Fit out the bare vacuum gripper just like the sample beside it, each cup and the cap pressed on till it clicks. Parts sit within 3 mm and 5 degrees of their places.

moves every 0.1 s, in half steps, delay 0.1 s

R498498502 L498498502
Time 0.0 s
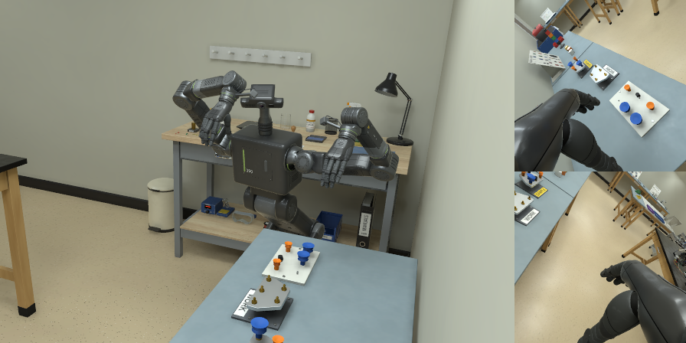C519 R468610658500600500445500417096t515488623i521606624m504606625r487607622l472604602e428584734 L565628611500600500556500583096t515512623i521394624m504394625r487393622l472396602e625631666

B500499502
B501498507
B502495513
L498496502 B504493520
B505490527
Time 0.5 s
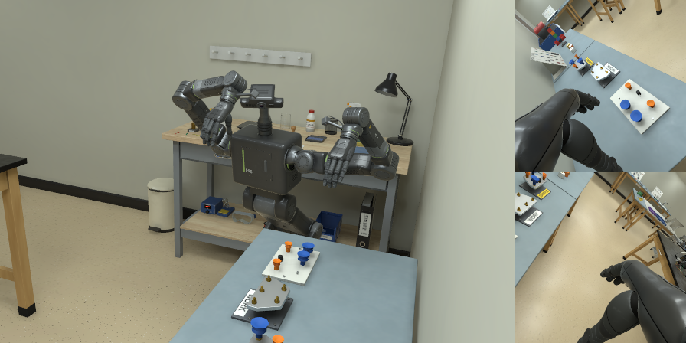C519 R469610657500600500447500415096t515488623i521606624m504606625r487607622l472604602e427584732 L568628613500600500553500585096t515512623i521394624m504394625r487393622l472396602e626631668

B506488534
B507486540
B508484545
B509481551
B510480557
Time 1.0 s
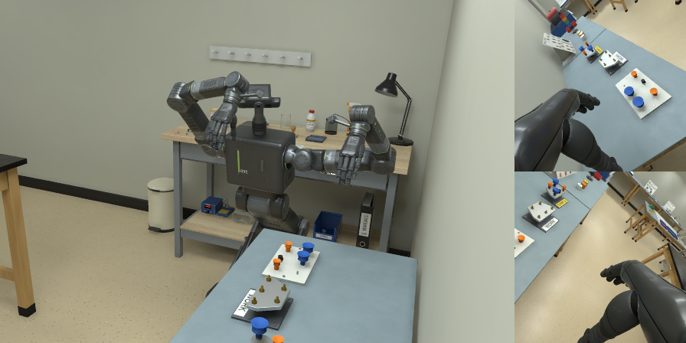C519 R476610651500600500460500409096t515488623i521606624m504606625r487607622l472604602e423584721 L579628622500600500541500591096t515512623i521394624m504394625r487393622l472396602e628631684

B512478562
B513476566
B513475570
B514474575
B515473577
